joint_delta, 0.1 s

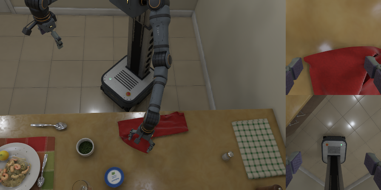R joints 106 -23 11 7 -116 25, 607 27 406, 0 0 -100, 0 -100 0, 106. L joints 41 41 42 37 -70 -22, 605 596 34, 37 6 -93, 14 -99 -1, 105. Torso joints 808. Camera 918 759 1295, -39 -24 -89, -66 75 8

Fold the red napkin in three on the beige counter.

R500500500500500500501 L490517518529496485460
